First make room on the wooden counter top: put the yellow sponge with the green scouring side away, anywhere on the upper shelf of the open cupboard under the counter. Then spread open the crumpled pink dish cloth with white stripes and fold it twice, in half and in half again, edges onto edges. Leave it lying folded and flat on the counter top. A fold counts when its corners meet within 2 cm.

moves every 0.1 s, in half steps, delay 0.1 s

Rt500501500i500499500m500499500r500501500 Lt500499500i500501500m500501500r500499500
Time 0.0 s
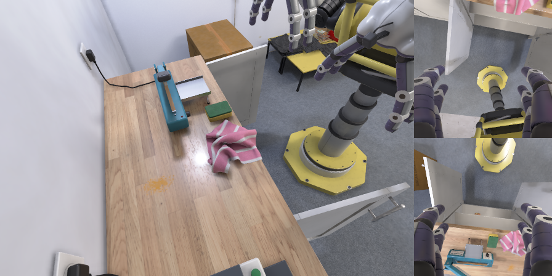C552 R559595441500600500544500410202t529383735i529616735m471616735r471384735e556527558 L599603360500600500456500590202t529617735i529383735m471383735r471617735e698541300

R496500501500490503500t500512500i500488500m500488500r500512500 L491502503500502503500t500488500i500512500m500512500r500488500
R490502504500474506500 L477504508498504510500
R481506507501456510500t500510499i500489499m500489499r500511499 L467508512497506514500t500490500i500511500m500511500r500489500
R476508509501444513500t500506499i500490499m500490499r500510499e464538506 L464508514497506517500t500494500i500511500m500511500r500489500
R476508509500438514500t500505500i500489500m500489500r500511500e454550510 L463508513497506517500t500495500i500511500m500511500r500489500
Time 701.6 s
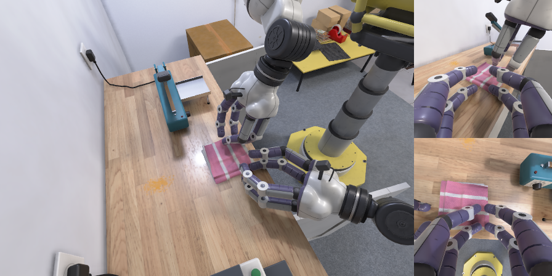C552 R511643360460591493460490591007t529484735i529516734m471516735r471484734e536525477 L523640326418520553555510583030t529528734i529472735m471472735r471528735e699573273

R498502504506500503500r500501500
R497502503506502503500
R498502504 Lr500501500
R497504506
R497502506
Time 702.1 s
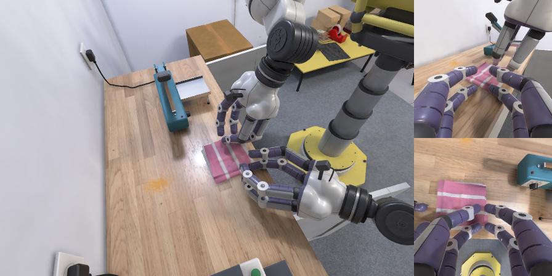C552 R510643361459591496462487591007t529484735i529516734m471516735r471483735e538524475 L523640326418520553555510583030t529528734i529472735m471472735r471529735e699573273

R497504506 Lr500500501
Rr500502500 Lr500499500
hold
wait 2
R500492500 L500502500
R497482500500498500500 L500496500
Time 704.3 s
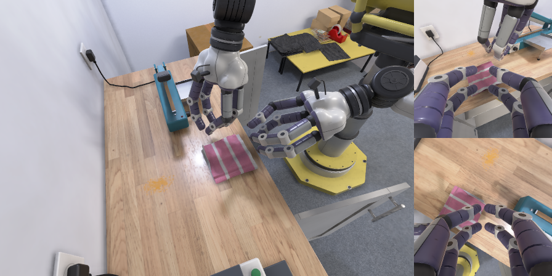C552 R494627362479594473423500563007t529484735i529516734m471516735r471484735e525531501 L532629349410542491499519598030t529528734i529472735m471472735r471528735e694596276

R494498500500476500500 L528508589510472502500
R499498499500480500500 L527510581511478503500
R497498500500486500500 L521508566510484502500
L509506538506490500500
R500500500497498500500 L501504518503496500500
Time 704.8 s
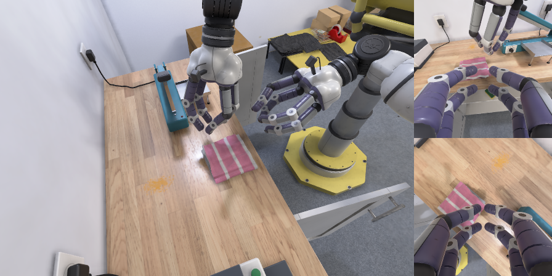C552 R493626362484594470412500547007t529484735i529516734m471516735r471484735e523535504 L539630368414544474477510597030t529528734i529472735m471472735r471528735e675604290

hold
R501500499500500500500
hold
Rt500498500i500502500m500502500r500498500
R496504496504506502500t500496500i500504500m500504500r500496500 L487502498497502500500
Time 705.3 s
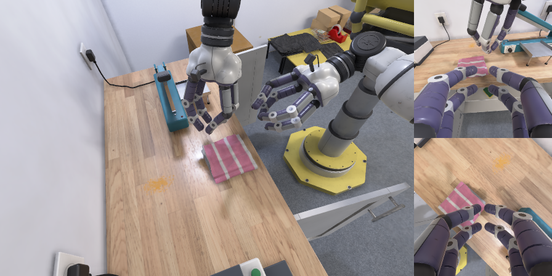C552 R493626362484594469411500546007t529484735i529516734m471516735r471484735e523536504 L540630370414544473475509596030t529528734i529472735m471472735r471528735e673605292

R492510488510516505500 L469504493494504497500
R491514478515526508500m500502500 L455506487492506494500
R488516476520530509500 L448504489489506494500
R485514476520530509500 L449504490489508494500
R485514476518530510500 L448506489489508494500
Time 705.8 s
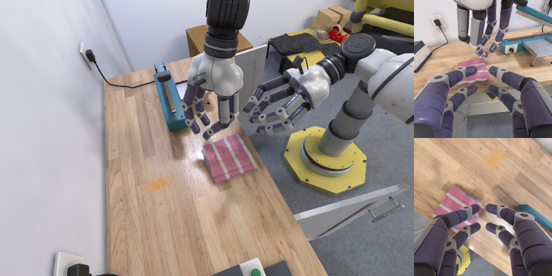C552 R490629359477596482420493559014t529480735i529520734m471520735r471480735e527533490 L531631368415545473478516596030t529528734i529472735m471472735r471528735e670602294

R484516477519532512500 L447506487490508495500
R487516477518532513500 L449506490490508495500
R492516483515532513500e548506408 L456508489492508494500
R499518493511534514500 L465512492492508494500
R503518500507534516500 L475514494495506494500
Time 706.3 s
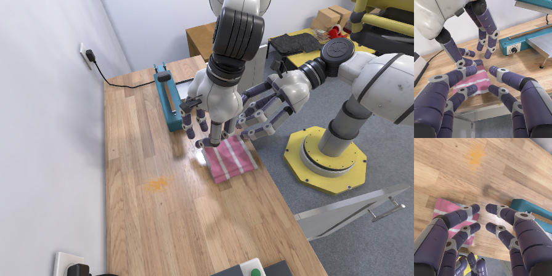C552 R486633355469595504441477577014t529480735i529520734m471520735r471480735e538535465 L517633365416547473485527595030t529528734i529472735m471472735r471528735e664596298

R504520504504534516500 L479518495496506496500
R505520506502528511500 L483520497496504496500
R504518504503520509500 L489520497497504497500
R503514503501510504500 L494518500
R501512501 L499518499
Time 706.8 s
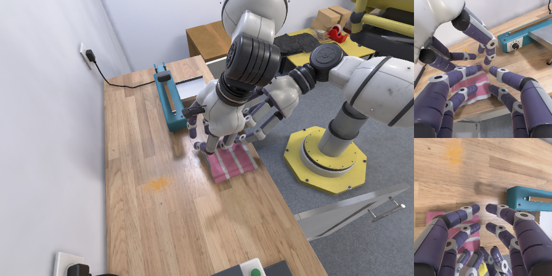C552 R487638356463591517466469589014t529480735i529520734m471520735r471480735e544537454 L512638363417550474490532594030t529528734i529472735m471472735r471528735e662595299

R500508500 L500514500
hold
hold
R500508500
R500516500
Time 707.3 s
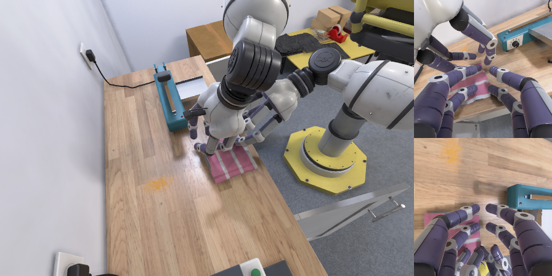C552 R487640356462591518468469589014t529480735i529520734m471520735r471480735e544538454 L512640363417550474490532594030t529528734i529472735m471472735r471527734e663597299

R497518500
R497514500 Lr500502500
R496508498
R492504497
R489502497
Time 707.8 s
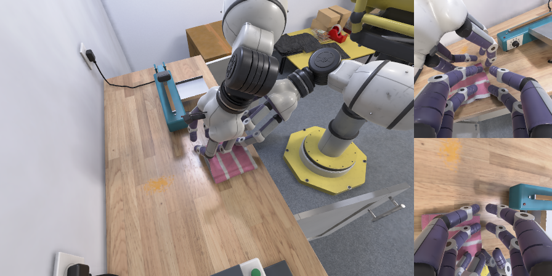C552 R487643356463591518468469589014t529480735i529520734m471520735r471481734e543540453 L512640363417550474490532594030t529528734i529472735m471472735r471527734e663597299

R489502497 Lr500502501
R489502497
R489502497r500497501
Lr500503501
hold
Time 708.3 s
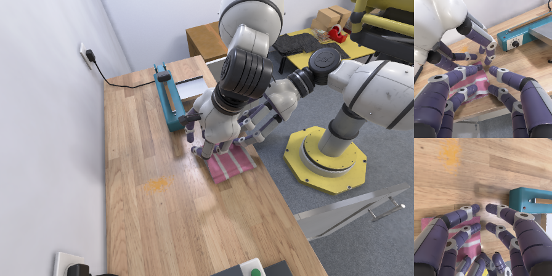C552 R484643355463591518467469589014t529480735i529520734m471520735r471482734e544542452 L512640363417550474490532594030t529528734i529472735m471472735r471527734e663597299

Rr500497501
Rr500496501
R499500499
R499490499r500496502
R499480499r500496502
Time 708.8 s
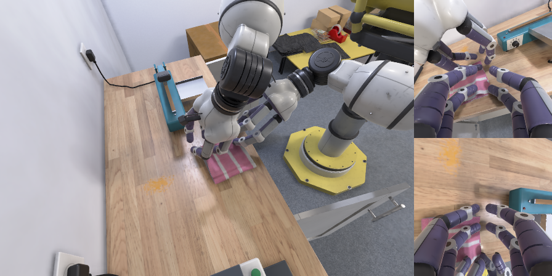C552 R484643355463591518467469589014t529480735i529520734m471520735r471480734e544542452 L512640363417550474490532594030t529528734i529472735m471472735r471527734e663597299

R499474501500498500500r500498501 L499500501r500504502
R497472503497496497500r500501499 L500496503
R494470503496492493500r500502499 L500486503
R491470505493486490500r500502499 L501480504
R498476507489480488500 L511476506501498501500r500499499
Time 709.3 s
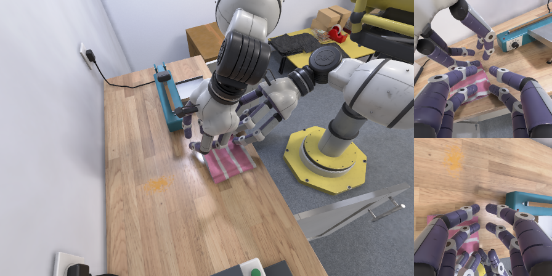C552 R483636355465592514462472588014t529480735i529520734m471520735r471479735e543539455 L512638363417550475490532594030t529528734i529472735m471472735r471530736e663596299

R505482509485476490500e464472575 L522480509506496503500r500498499
R514486509480474491500e462470585 L531484509507494504500r500498499
R520486509479474489500e460480592 L537486507508494506500
R521492511479472489500 L539488510508494506500e515506486
R522492509480472491500 L542488510508494506500
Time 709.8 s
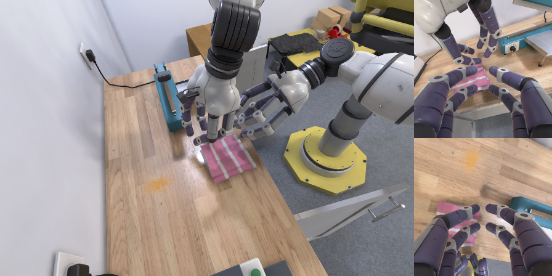C552 R486632356470595493441487580014t529480735i529520734m471520735r471480735e534532474 L519633366416548474486526596030t529528734i529472735m471472735r471529735e665596297

R529494511483470491500 L549488511508492506500
R535494511485470492500 L558492512511492506500
R541498514489470494500 L568492513513492507500
R546502517493472496500 L573494516513490507500
R542502513496478498500 L566496515510492507500
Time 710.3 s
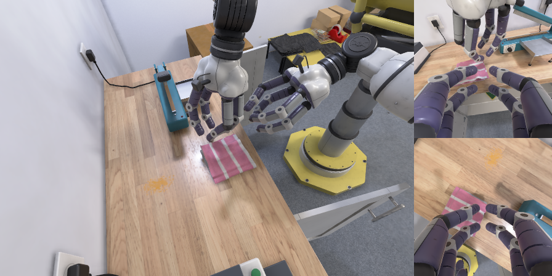C552 R496630359479594474421499562014t529480735i529520734m471520735r471480735e526532495 L535630369414545475479514597030t529528734i529472735m471472735r471529735e671600293

R529504508499484499500 L546498511507494504500
R515504505500490497500 L525500504504494502500
hold
hold
hold
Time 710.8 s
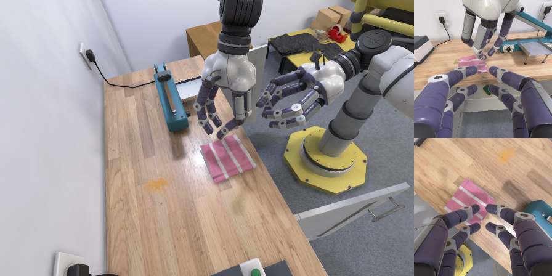C552 R501631360481594471415500553014t529480735i529520734m471520735r471480735e524533501 L543630371414543474475509596030t529528734i529472735m471472735r471529735e674605291

R499500501497506497500t500504500i500496500m500496500r500504500 L489500480496502498500
R497500506493510493500t500506497i500492497m500492497r500508497 L476498460492504497500
R494500508492514488500t500503500i500497500m500497500r500504500 L464496438490506495500
R494500511490516487500t500506498i500492497m500491497r500508497 L460498431489508497500
R497502511488520487500t500499502i500502502m500502502r500499502 L461498421489514500500
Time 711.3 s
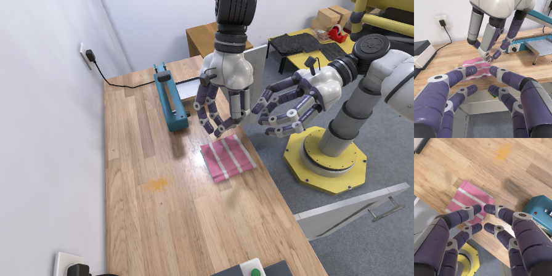C552 R500631361484593468420507560005t529485734i529515733m471515734r471485733e523535504 L537629362414544473477515596030t529528734i529472735m471472735r471529735e676601289

R501504510486522485500t500504498i500494498m500493498r500506498e492506535 L463500422492520500500
R504506510486522485500t500497501i500504502m500504502r500497502 L467504421496526504500
R507504507486520488500m500503501r500497501 L471506428498532507500
R510506507488518490500i500504502 L479508437501536510500
R511506506488518490500 L483508447505538511500
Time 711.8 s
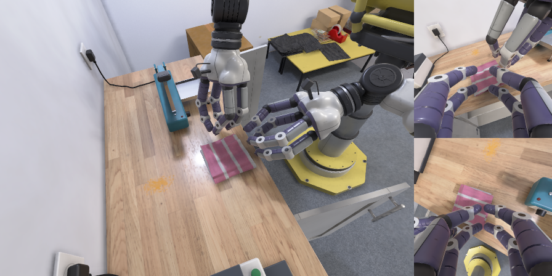C552 R501632363488590459435524573005t529484734i529515734m471515734r471485734e521536513 L528630343409541488497522598030t529528734i529472735m471472735r471528735e691597278

R511508506489518491500 L486512453507536510500e578490463
R511510506490518493500 L487512457507536510500e560474471
R513512505489518494500 L488512467510536510500
R513518505489518494500 L490514471511536509500
R513520502489518494500 L489514477511534509500
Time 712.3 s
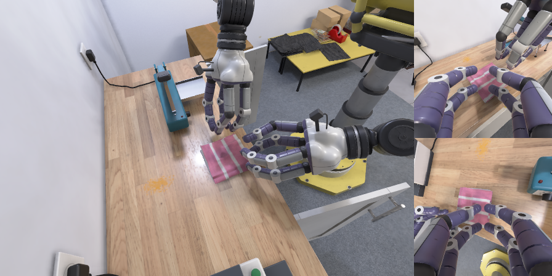C552 R504634364486587452451536580006t529484734i529516735m471515735r471484735e520537519 L524633335408533520526517595030t529528734i529472735m471472735r471528735e707593270

R514522500489518494500 L488512481510532507500
R513524502490516495500e501496507 L491516484508526506500
R508526503492512497500 L492518486507520502500
R506522500496508498500 L496522493503512500500
R504520502 L497518497
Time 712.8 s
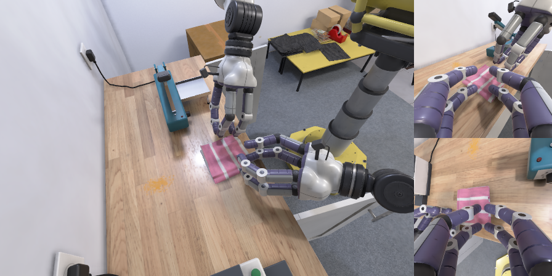C552 R507640364482583447465545582006t529484734i529516735m471515735r471484735e520537522 L521637331413523544548512587030t529528734i529472735m471472735r471528735e702575271

R503514500 L500518503
R500510500 L500514500
hold
R500504500 L500504500501500499500
hold
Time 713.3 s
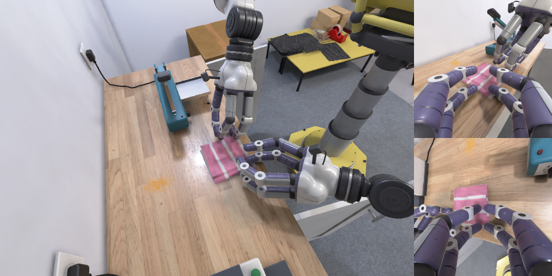C552 R507643364481583448466544583006t529484734i529516735m471515734r471484735e520539521 L521640332414524545548512587030t529528734i529472735m471472735r471528735e701576272

Rm500502501
R499500499
R500500497
R502502496m500503501
R503502492
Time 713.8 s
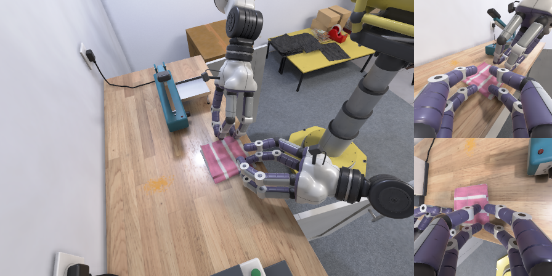C552 R508643364482583448466544583006t529484734i529516735m471515734r471484735e520539521 L521640332414524545549511587030t529528734i529472735m471472735r471528735e700575272

R503500492
R503502494m500503501
hold
hold
L500502497
Rm500503501 L502502496
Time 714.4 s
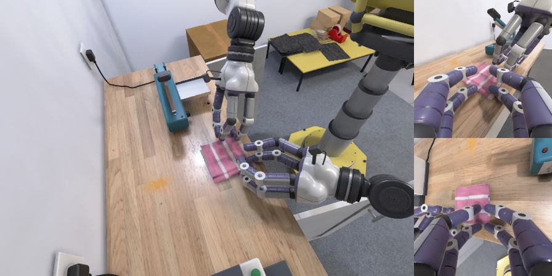C552 R508643363482583448466544583007t529484734i529516735m471515734r471484735e520539520 L521640332414524545549511587030t529528734i529472735m471472735r471527735e700575272

L502502493
L502502493
L502502493
R499500499
R500490497503500500500m500504501 L500502497
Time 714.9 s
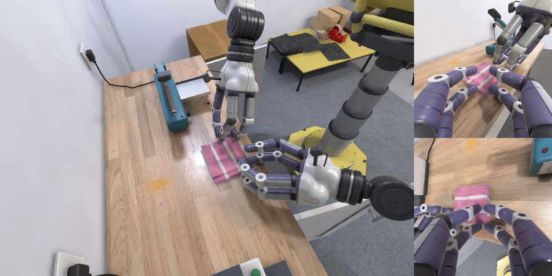C552 R508643363482583448466544583007t529484734i529516735m471515734r471484735e520539520 L522640331414524545549511587030t529528734i529472735m471472735r471528735e701574272

R501480499504500502500
R501474499506500503500m500501501
R500476497507502502500m500498500 L501502499
R500486497
Rm500498499
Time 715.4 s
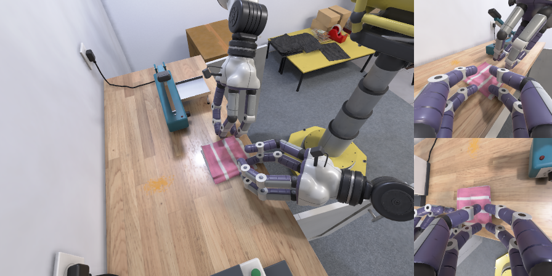C552 R508639363480585451465541584007t529484734i529516735m471518735r471484735e521536518 L522640330414524545549511587030t529528734i529472735m471472735r471528735e701574272

Lr500500499
hold
R499500499501498501500t500495500i500505500m500505500r500495500
R502500496511492506500
R503500492521484511500m500504500e513478452 Lr500500501
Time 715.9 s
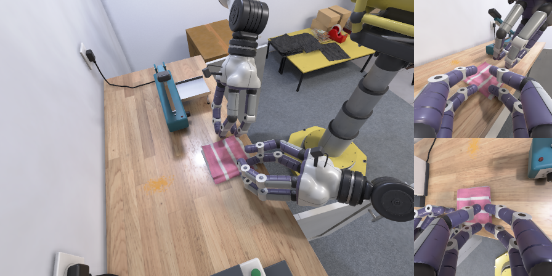C552 R508638363480585452465540585009t529483734i529517735m471517734r471483734e521535517 L522640330414524545549511587030t529528734i529472735m471472735r471528734e701574272

R506500486525480512500e519472438
R506500486526478514500e520476431
R506502489526480514500
R506502486525480515500
R506502486525480515500
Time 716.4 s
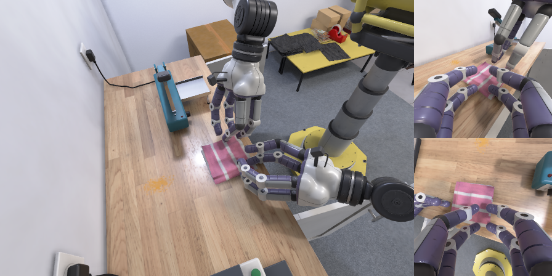C552 R510638361478592467447518583016t529479735i529521735m471521735r471479735e525530503 L522640330414524545549511587030t529528734i529472735m471472735r471528735e701574272

R506502489524482513500
hold
R501500499504498504500
hold
R499500499500500500500
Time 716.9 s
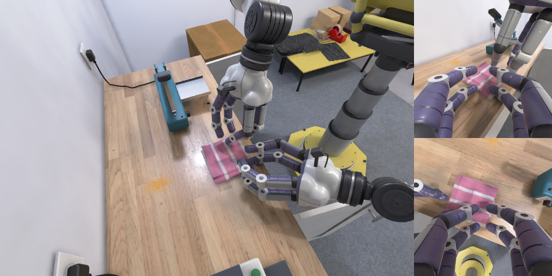C552 R510639359474594478436500577016t529479735i529521735m471521735r471479735e529528491 L522640330414524545549511587030t529528734i529472735m471472735r471528735e701574272

Lr500501500
R500500500
R500500500499502499500
R498500504490508495500
R495502510482514492500
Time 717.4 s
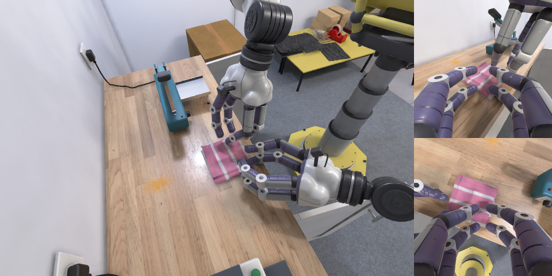C552 R510639359474594478437501577016t529479735i529521735m471521735r471479735e529528491 L522640330414524545549511587030t529528734i529472735m471472735r471528734e701574272

R494502514478518488500
R494500511475520485500
R494502511475520485500
R494502514474520486500e484514562
R494504511475518488500
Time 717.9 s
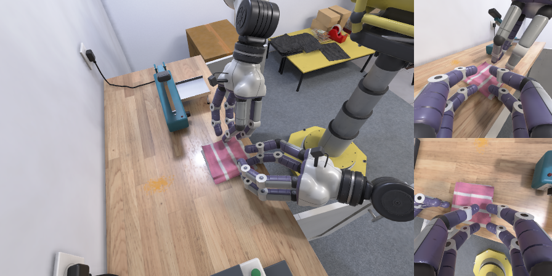C552 R509639361478591464451522585016t529479735i529521735m471521735r471479735e524531505 L522640330414524545549511587030t529528734i529472735m471472735r471528734e701574272

R497506511476516487500
R497512508483512491500
R497514506489506494500
R500516500
R499514499
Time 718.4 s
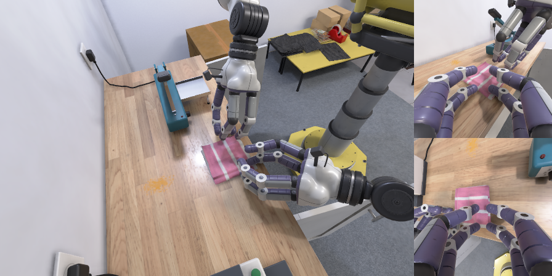C552 R508641363480585451465540585016t529479735i529521735m471521735r471479735e521535517 L522640330414524545549511587030t529528734i529472735m471472735r471528734e701574272

R500510500499500499500
hold
hold
hold
R502502496
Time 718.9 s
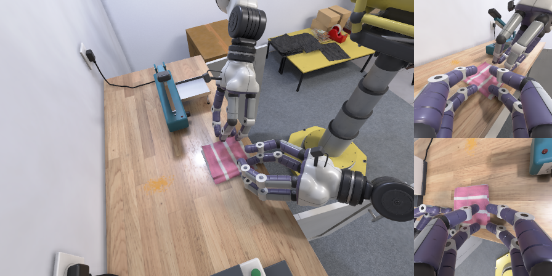C552 R508643363481585450466542584016t529479735i529521735m471521734r471479735e520537517 L522640330414524545549511587030t529528734i529472735m471472735r471528734e701574272

R502502493
R503502492
R503500492 Lr500501501
hold
Rm500501501
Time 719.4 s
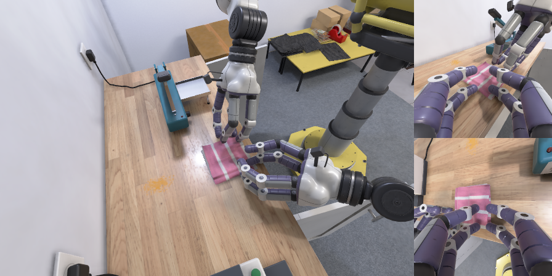C552 R509643361481585450466542584016t529479735i529521735m471520734r471479735e521537516 L522640330414524545549511587030t529528734i529472735m471472735r471528735e701574272

hold
hold
R500502497
R502502496
R502500496
R502500496m500502500
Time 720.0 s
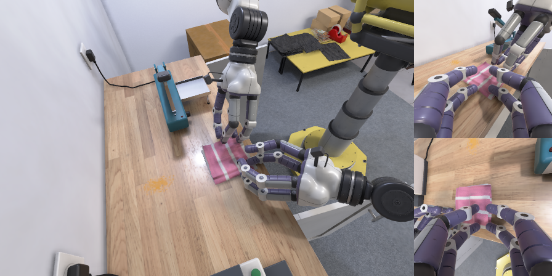C552 R509643361481585450466542584016t529479734i529521735m471520735r471479735e521537515 L522640330414524545549511587030t529528734i529472735m471472735r471528735e701574272

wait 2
Lr500501500
hold
Rm500501501
L499502499
L500502497
L502502496
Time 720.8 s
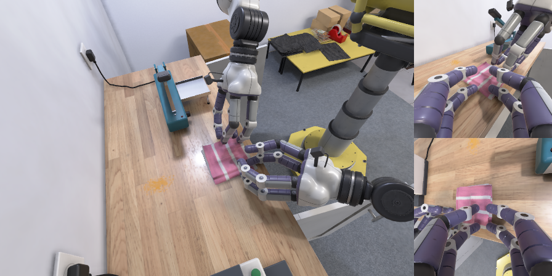C552 R510642360481585450466542584016t529479734i529521735m471521735r471479735e521537515 L522640330414524545549511587030t529528734i529472735m471472735r471528735e701574272

L502502496r500500499
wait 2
Lr500499500
hold
R500498500
R500494500
R499492499 Lr500500501
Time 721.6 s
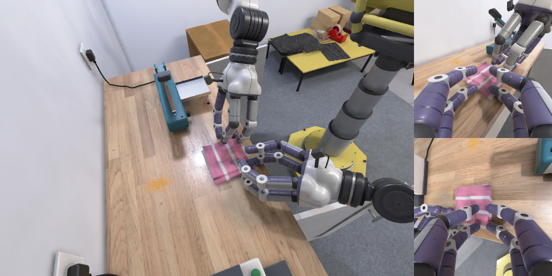C552 R510642360481585450466542584016t529479734i529521735m471521735r471479735e521537515 L522640329414524545549511587030t529528734i529472735m471472735r471528734e701574272

R499490499m500499500
R500486500e504486499
R500484500
R501484499
R500490500 L499504499
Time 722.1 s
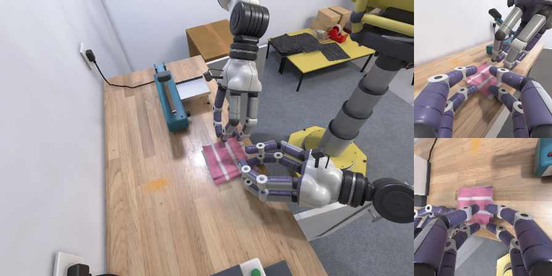C552 R510639360481584450466542584016t529479734i529521735m471521735r471479735e521535515 L522640329414524545549511587030t529528734i529472735m471472735r471528735e701574272

R500492500
R500496500
hold
hold
Rt500505500i500495500m500494500r500505500 Lr500499499
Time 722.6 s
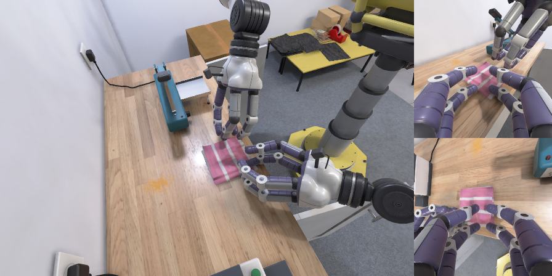C552 R510637360481585450466542584016t529479734i529521735m471521735r471479735e522534515 L522640329414524545549511587030t529528734i529472735m471472735r471528735e701574272

hold
Rt500505500i500494500m500494499r500505500
Rt500505500i500494500m500494499r500505500
Rt500505500i500494500m500494500r500505500
Rt500505500i500495500m500495500r500505500
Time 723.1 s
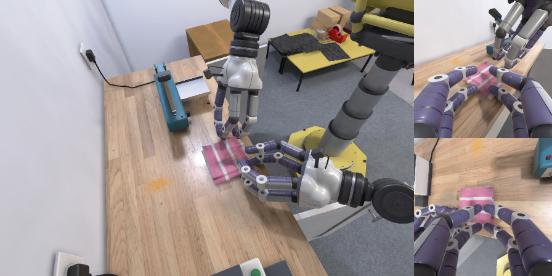C552 R510637360481585450466542584001t529486735i529513735m471513734r471486735e522534515 L522640329414524545549511587030t529528734i529472735m471472735r471527734e701574272

R499502501501500501500t500503499i500495498m500496498r500504498 Lr500501500
R498506504t500512495i500482492m500483492r500518492
R498508507503500500500t500508497i500488495m500489495r500512495
R498510510503500500500t500503499i500495498m500496499r500505499 Lr500500501
R497508508504500502500t500502499i500496498m500497499r500504499
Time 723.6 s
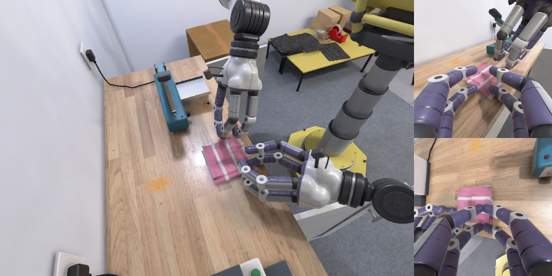C552 R509639361481585451465540585000t529490734i529510735m471510734r471489734e522534515 L522640329414524545549511587030t529528734i529472735m471472735r471528734e701574272

R498510507t500502499r500504499
R498510504r500504498
R498514504501502501500 Lr500501500
R499514501i500496498
R501516499m500497498r500503498
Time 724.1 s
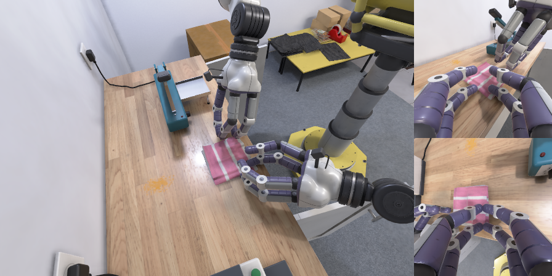C552 R509642363479586453466538586000t529489735i529511735m471511735r471489735e521535515 L522640329414524545549511587030t529528734i529472735m471472735r471527735e701574272

R500512500t500502498 L500502500
Rt500502499
Rt500506497i500490496m500490496r500510496
Rt500517492i500475488m500475488r500525488
Rt500527486i500462478m500462479r500538479
Rt500527486i500461478m500461478r500539478
R500494500i500461478m500462478
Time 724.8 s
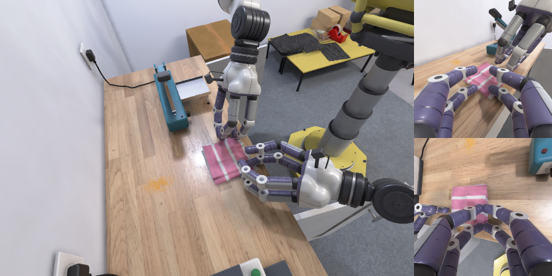C552 R509643363479586453466538586000t529490733i529509734m471509733r471490733e521535515 L522640329414524545549511587030t529528734i529472735m471472735r471528735e701574272

R500492500t500527486m500462478r500539478
R498494504
R497502506
R498508504
R500510500
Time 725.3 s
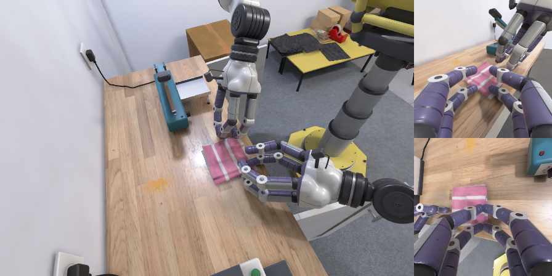C552 R509642364479586453466538586000t529491733i529509734m471509733r471490733e521535515 L522640329414524545549511587030t529528734i529472735m471472735r471528735e701574272

Rt500525487i500463479m500464480r500537480
R500502500t500519490i500470484m500472485r500529485
Rt500517492i500473487m500474487r500526487
Rt500526486i500461478m500462478r500538478
hold
R502502496
R503502494r500539478
